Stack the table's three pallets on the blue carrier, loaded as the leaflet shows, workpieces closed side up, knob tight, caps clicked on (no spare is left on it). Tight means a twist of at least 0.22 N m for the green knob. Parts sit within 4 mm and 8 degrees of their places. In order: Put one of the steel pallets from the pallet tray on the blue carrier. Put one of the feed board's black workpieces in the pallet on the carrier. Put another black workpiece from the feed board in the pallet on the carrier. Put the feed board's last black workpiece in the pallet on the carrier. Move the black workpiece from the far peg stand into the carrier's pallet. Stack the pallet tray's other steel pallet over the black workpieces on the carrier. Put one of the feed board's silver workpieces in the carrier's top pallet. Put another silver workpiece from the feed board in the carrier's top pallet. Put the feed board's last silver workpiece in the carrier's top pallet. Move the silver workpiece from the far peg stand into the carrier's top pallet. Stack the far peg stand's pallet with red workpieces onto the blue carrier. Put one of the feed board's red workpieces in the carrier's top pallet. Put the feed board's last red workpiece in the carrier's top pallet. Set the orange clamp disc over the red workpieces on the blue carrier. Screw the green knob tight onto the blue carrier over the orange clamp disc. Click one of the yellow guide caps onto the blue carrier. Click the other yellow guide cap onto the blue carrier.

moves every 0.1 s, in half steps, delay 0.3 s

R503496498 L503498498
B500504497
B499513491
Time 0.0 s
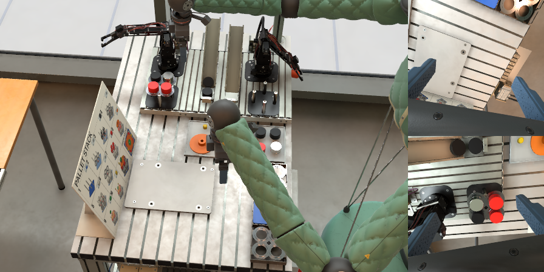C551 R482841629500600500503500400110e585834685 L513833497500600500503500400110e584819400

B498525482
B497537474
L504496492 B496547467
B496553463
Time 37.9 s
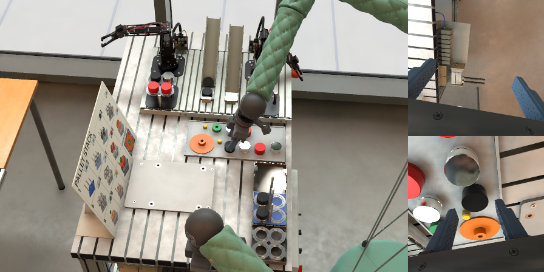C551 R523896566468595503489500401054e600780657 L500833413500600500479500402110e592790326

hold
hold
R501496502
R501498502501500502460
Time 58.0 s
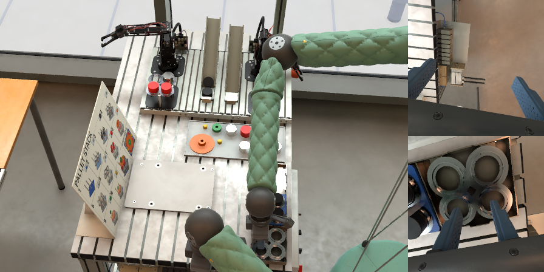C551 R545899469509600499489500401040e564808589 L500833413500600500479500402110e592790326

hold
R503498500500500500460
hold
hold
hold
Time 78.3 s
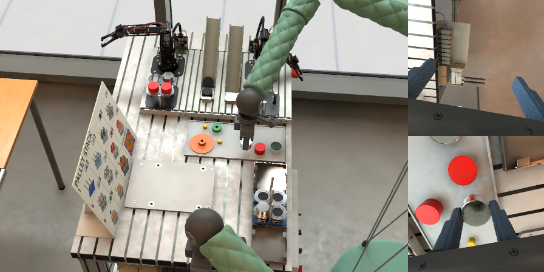C551 R537889560500600500490500401039e602791658 L500833413500600500479500402110e592790326

R522486394e439514431
R522486399e442514429
R523488396e441518422
R524490400e447516425
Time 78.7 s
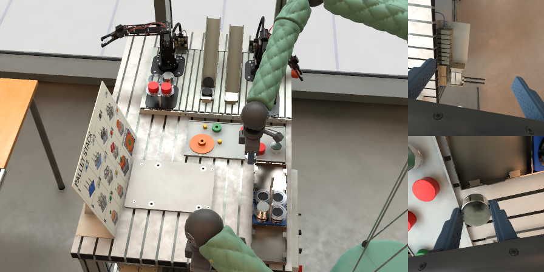C551 R540887540501600500490500401039e593792649 L500833413500600500479500402110e592790326

R527496411
R527504431
R521514458
R512518486
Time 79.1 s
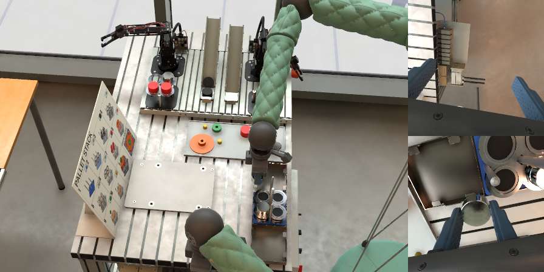C551 R545884516500600500490500401039e580795631 L500833413500600500479500402110e592790326

R504512499
hold
hold
hold
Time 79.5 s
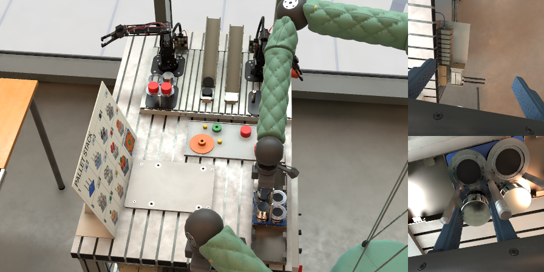C551 R549888508501600500490500401039e578799627 L500833413500600500479500402110e592790326

hold
hold
R503500500
R503502500
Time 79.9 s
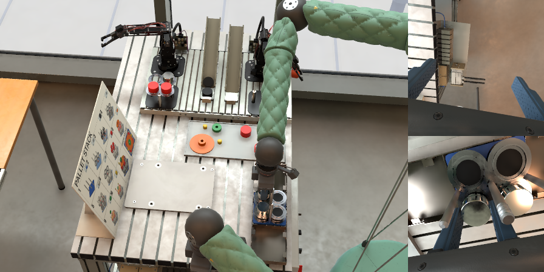C551 R549888508500600500490500401039e578799626 L500833413500600500479500402110e592790326

R503506500
R503506500
R504504502
hold
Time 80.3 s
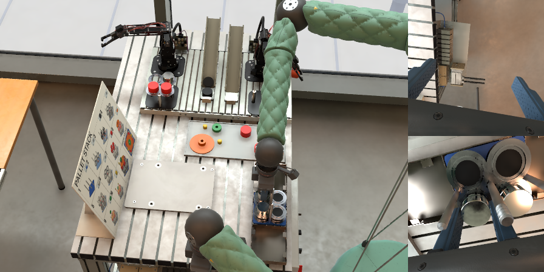C551 R549889508500600500490500401039e578799626 L500833413500600500479500402110e592790326

hold
hold
hold
R501498502500500500514
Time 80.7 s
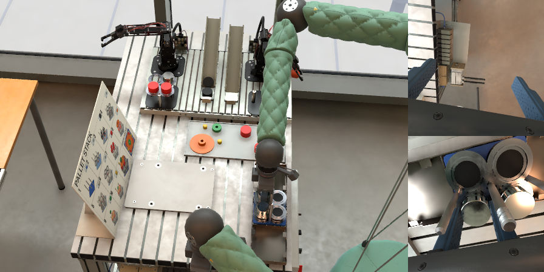C551 R549890508500600500490500401039e578800626 L500833413500600500479500402110e592790326

R501498502500500500507
hold
hold
R503494500
R501482502
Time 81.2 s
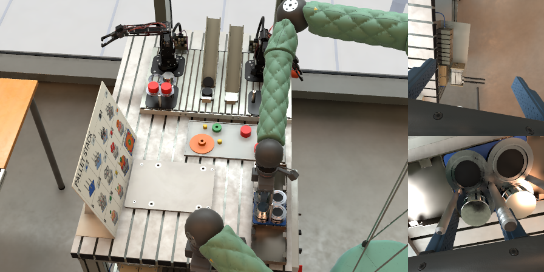C551 R549890508500600500490500401047e578800626 L500833413500600500479500402110e592790326

R498468507
R493458531e506474518
R494456558500500500508e520466542
R498468585e537474560
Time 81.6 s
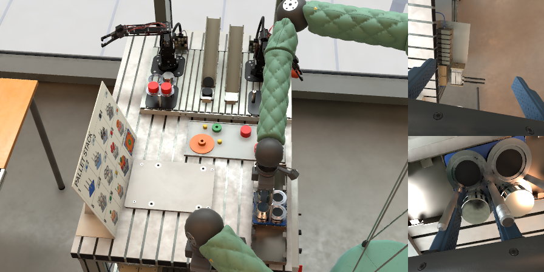C551 R548887508500600500490500401046e578798627 L500833413500600500479500402110e592790326

R506488602e550486570
R518502608e559492576
R533508604e563494575
R542514599e567496572
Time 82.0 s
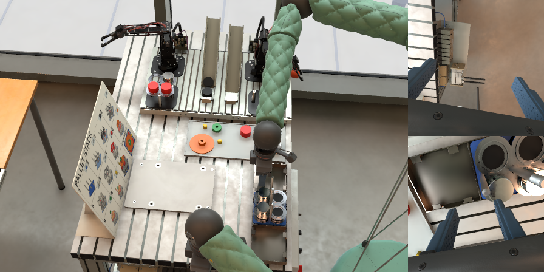C551 R547881524501600500490500401054e586792640 L500833413500600500479500402110e592790326

R548516597
R548516594
R548520594e574502559
R543530581e561502546
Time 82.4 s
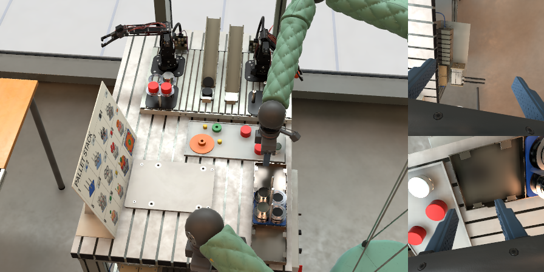C551 R554884543500600499490499401054e597791653 L500833413500600500479500402110e592790326

R534540563
R521540537
R508530514
R502516503
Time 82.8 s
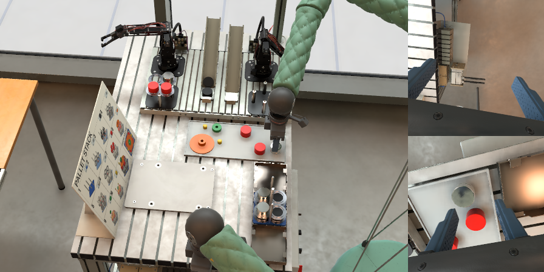C551 R564890562500600500490500401054e616791668 L501833413500600500479500402110e592790326

hold
hold
hold
R502510503
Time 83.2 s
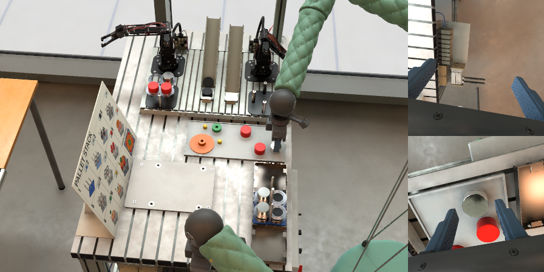C551 R564895564501600500490500401054e618794669 L500833413500600500479500402110e592790326

R502522503
R501526502
R501522502
R501512502
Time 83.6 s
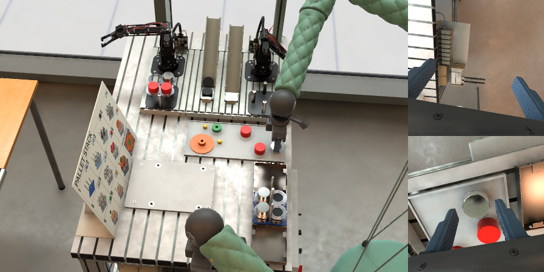C551 R564897564501600500490500401054e618794669 L500833413500600500479500402110e592790326

hold
R503498500
R503498500501500502460
R503498500501500502460
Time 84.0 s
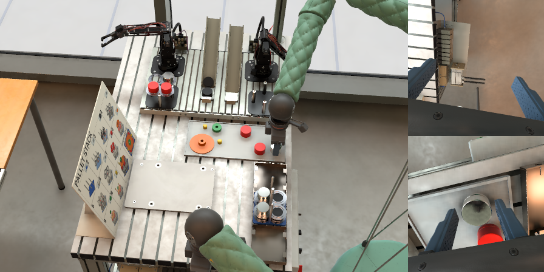C551 R564901564501600500490500401054e617797668 L500833413500600500479500402110e592790326

R503498500500500500460
R501498502500500500490
R501498502500500500490
R503498500500500500490
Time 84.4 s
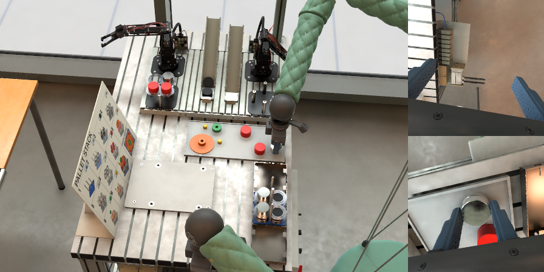C551 R564901564500600500490500401039e617797668 L500833413500600500479500402110e592790326

hold
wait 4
R501482502e494490499
R502462499e493478501
R504442479e482474494
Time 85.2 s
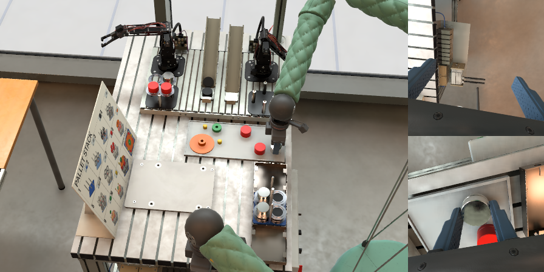C551 R564901564500600500490501401039e617797668 L500833413500600500479500402110e592790326

R506434455
R505448422
R507472401e423510441
R509486391e417518430
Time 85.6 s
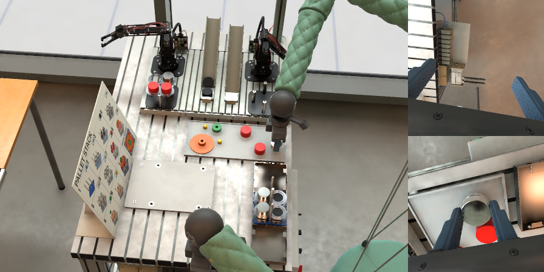C551 R564894563500600500490500401039e616793668 L500833413500600500479500402110e592790326

R508486390e418522422
R508486390e422520419
R508486390498500501500e423520411
R505488389e427520410
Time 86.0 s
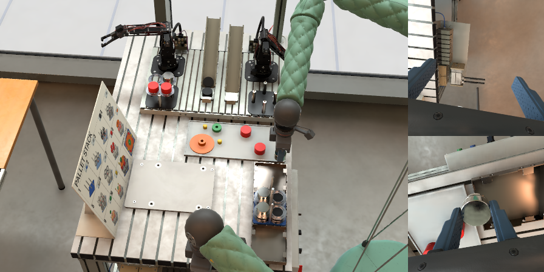C551 R565886540500600501490501401039e599795654 L500833413500600500479500402110e592790326

R502490389e431522405
R495494390e434522399
R488498393e441524399
R474502414e455520416
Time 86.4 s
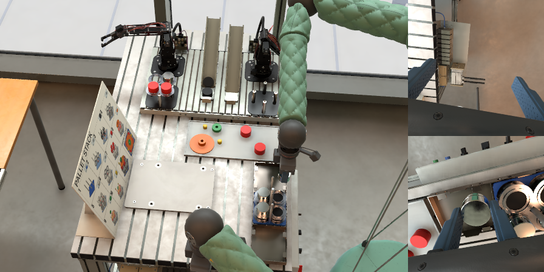C551 R566884517500600500489500401039e583798635 L500833413500600500479500402110e592790326

R465506436e467514435
R474512467
R488516491
R498512501
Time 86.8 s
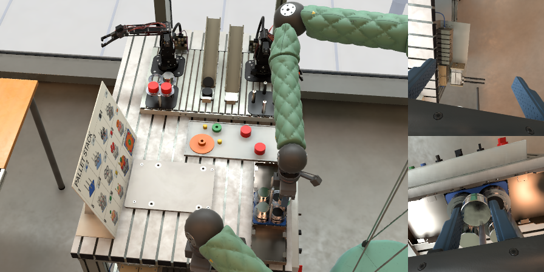C551 R563884498500600501489501401039e575801620 L500833413500600500479500402110e592790326

R501504502
hold
hold
hold
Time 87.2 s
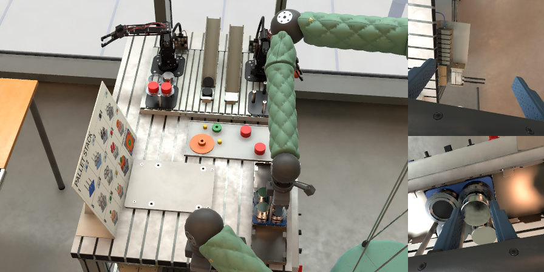C551 R559888493500600500490500401039e573803615 L500833414500600500479500402110e592790326

hold
R502500503
R502504503
R502508503
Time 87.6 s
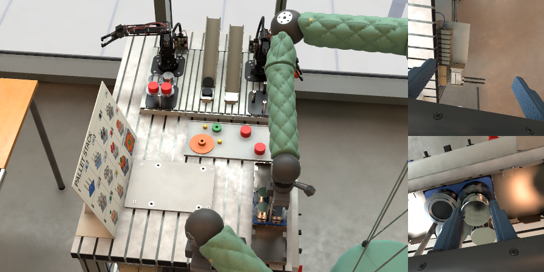C551 R559888493500600500490500401039e573803615 L500833413500600500479500402110e592790326

R503508500
R503504500
hold
hold
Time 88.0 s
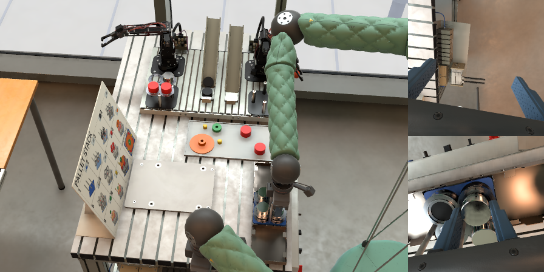C551 R559890493500600500489500401039e573804615 L500833413500600500479500402110e592790326

R501500502500500500514
R501500502500500500507
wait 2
R504486502
R507470502
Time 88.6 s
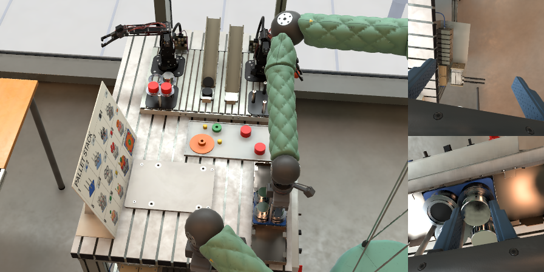C551 R559890493500600500490500401047e573804615 L500833413500600500479500402110e592790326

R512458519
R520454548e516472543
R524464580500500500504e533470571
R527480603e548476587
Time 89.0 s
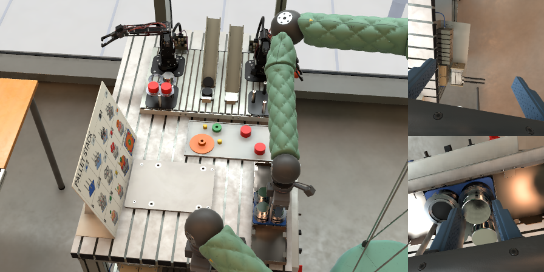C551 R559886493500600500489500401046e573802617 L500833413500600500479500402110e592790326

R523492614e559482596
R511492615500500500497e565480596
R489490610e562478583
R462490601e553474568
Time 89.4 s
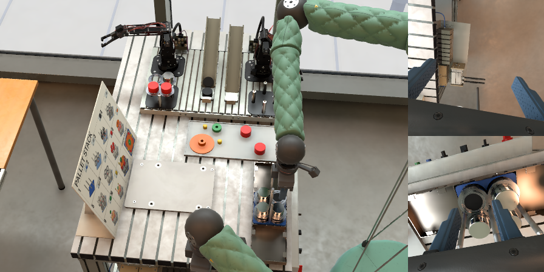C551 R563881508500600500489500401050e580797630 L500833413500600500479500402110e592790326

R440488595
R428488589
R424488585
R421486584e521478524
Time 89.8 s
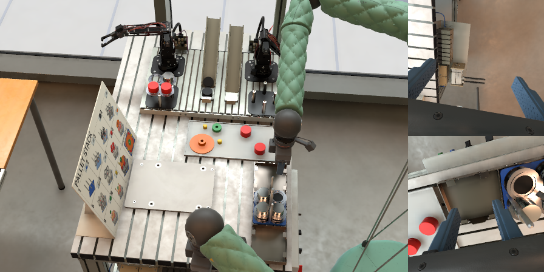C551 R561879531500600500489500401047e593792649 L501833413500600500479500402110e592790326

R421484584
R421484584
R423486583
R423486583e504490505
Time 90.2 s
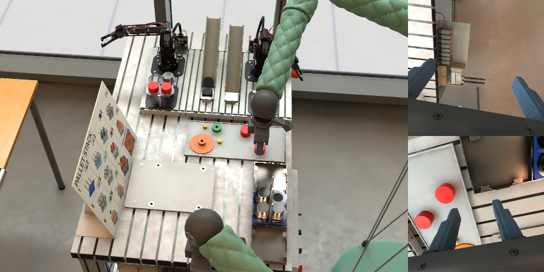C551 R542877551500600500489500401047e602786659 L500833413500600500479500402110e592791326

R424486582e501492502
R424486585e500496500
R427486585e494494495
R427486585
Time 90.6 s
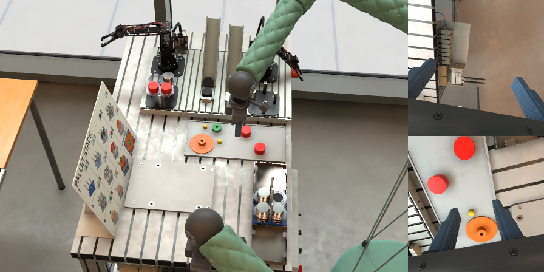C551 R525874569500600500489500401047e606783662 L500833413500600500479500402110e592791326

R422484586
R424488585
R421488587e476506478
R424488585e469502473
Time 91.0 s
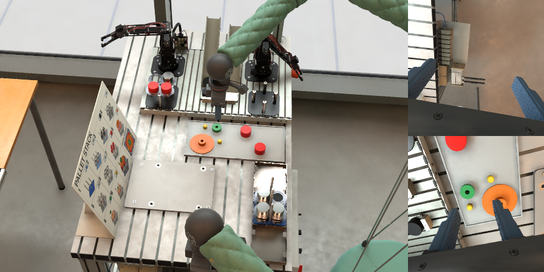C551 R509872587500600500489500401047e606782662 L500833413500600500479500402110e592790326

R424484585e465506469
R426484583e462510464
R427484585e455510459
R425486586e449512451
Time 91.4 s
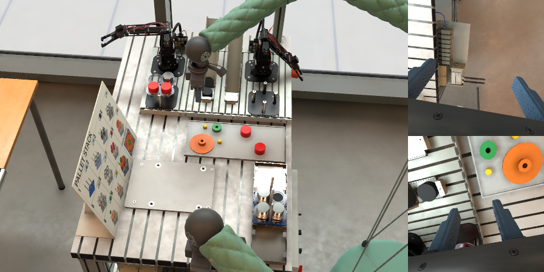C551 R494870603501600500489500401047e603782660 L500833413500600500479500402110e592790326

R430492580
R437504569
R457520552
R480526526
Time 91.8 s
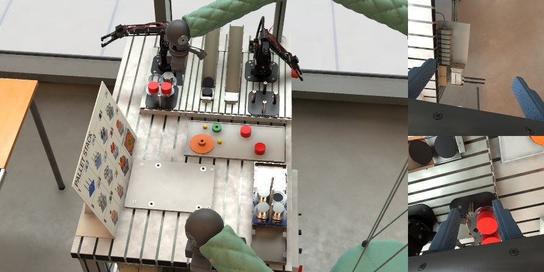C551 R477867621501600500489500401047e597782654 L500833413500600500479500402110e593790326

R496524508
R503510500
hold
hold
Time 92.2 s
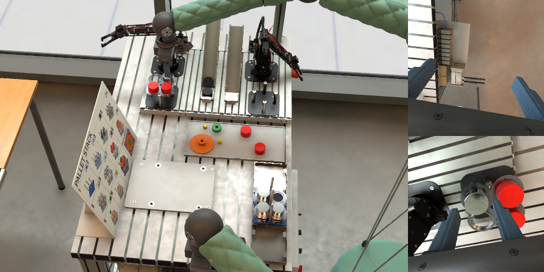C551 R467871632501600500489500401047e591786647 L500833413500600500479500402110e593790326

hold
hold
hold
R503500500
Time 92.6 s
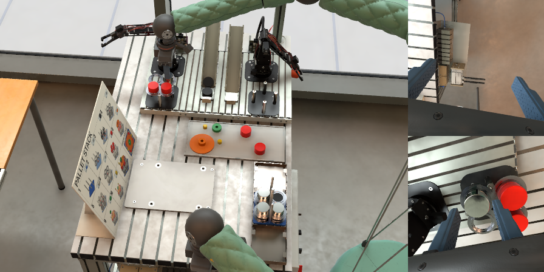C551 R467872632500600500489500401047e591787647 L501833413500600500479500402110e593790326

hold
hold
hold
R501508502
R500522503
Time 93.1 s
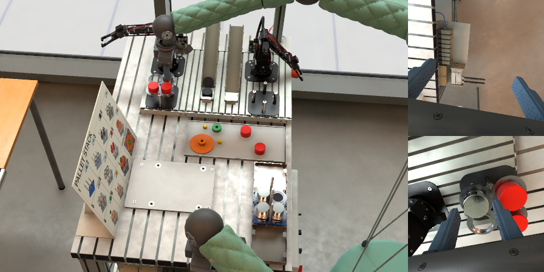C551 R467873631500600500489500401047e591787647 L500833413500600500479500402110e593790326

R500528503
R501522502e473520468
R503512500
hold
hold
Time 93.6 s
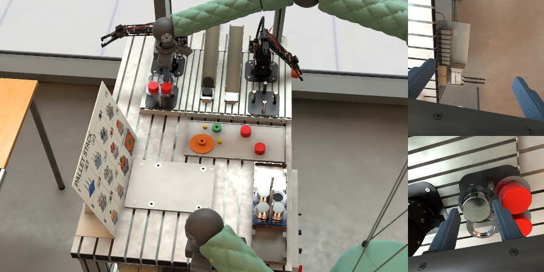C551 R466877632500600500489500401047e590790646 L500833413500600500479500402110e593790326

R503496500500500500460
R503496500500500500460
R503498500500500500460
R503498500500500500460
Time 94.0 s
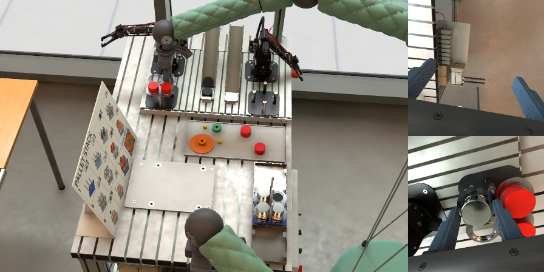C551 R466878632500600500489500401047e590790645 L500833413500600500479500402110e593790326

R503498500500500500490
R504498502500500500490
R504498502500500500490
hold
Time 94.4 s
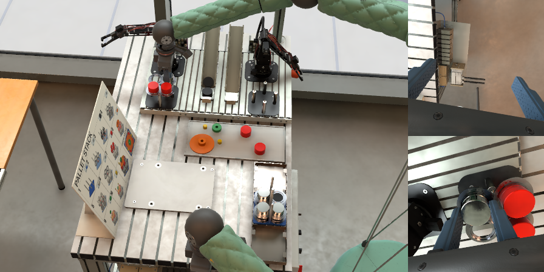C551 R466878632500600500489500401039e590790645 L500833413500600500479500402110e593790326

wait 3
R503480500
R504462499
R516436488
R531430471
R549452446e516476518
R566488426e515488516
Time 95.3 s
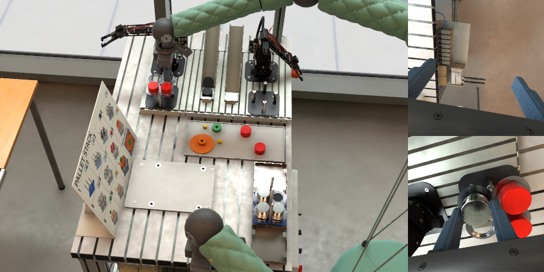C551 R466875631500600500489501401038e590788646 L500833413500600500479500402110e593790326

R573504418
R574508417
R579512416
R584514419e514510512
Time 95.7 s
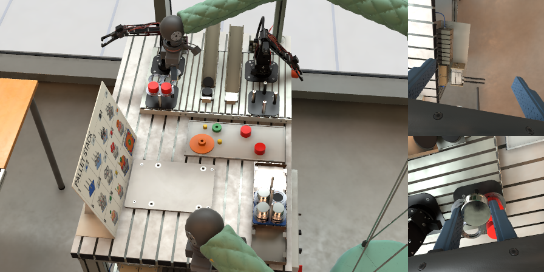C551 R476866621500600501489501401038e596781653 L501833413500600500479500402110e593790326

R585514421e513506510
R585514424e506506505
R587514422e505510504
R587514422e504514502
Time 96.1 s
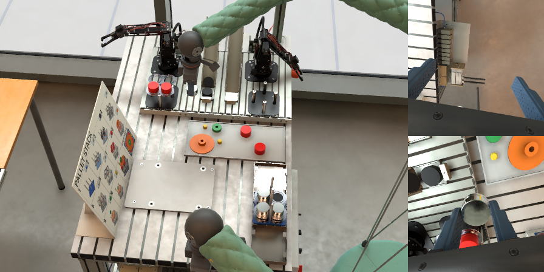C551 R492869603500600501489501401038e602782659 L500833413500600500479500402110e593790326

R583516428e499512498
R585516426
R585514426
R588514424
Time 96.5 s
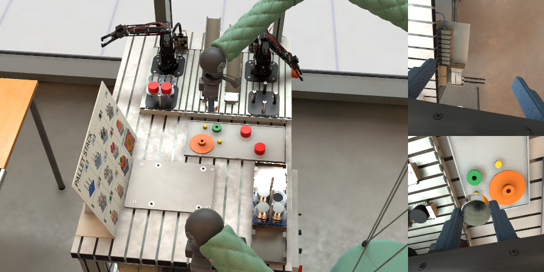C551 R509871587500600501489501401038e606782662 L500833413500600500479500402110e593790326

R585514426e490518490
R585514426e483512485
R585514426e481518482
R585516426e480526480
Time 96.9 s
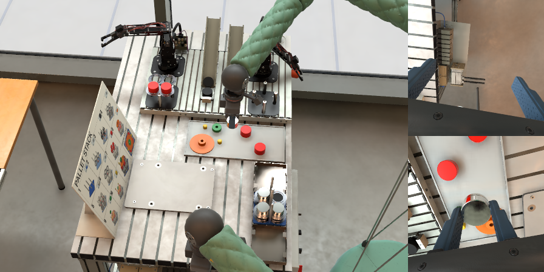C551 R527875571500600501489501401038e607784663 L500833413500600500479500402110e592791326

R585516426e475526474
R585514424e469524471
R585512424e467524467
R581512424e465532461
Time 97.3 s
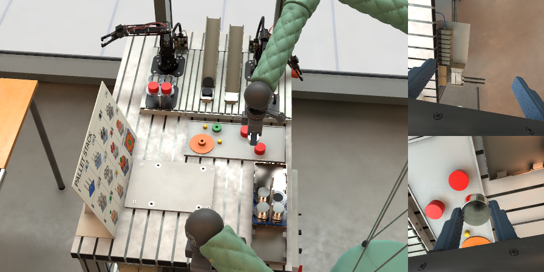C551 R544879555500600501489501401038e605787660 L500833413500600500479500402110e592790326

R566510413e451530447
R545510404
R516506394
R490504396e431528409
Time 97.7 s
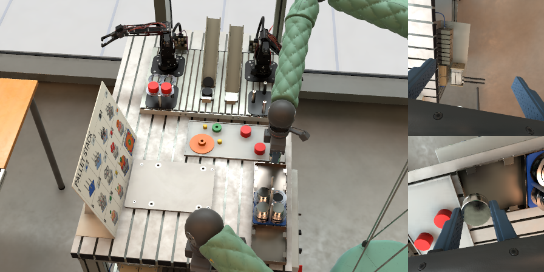C551 R563882536500600501489501401038e596794651 L500833413500600500479500402110e592790326

R473504407e438520411
R466508430498500501500e456518430
R475514461e474516454
R491518485
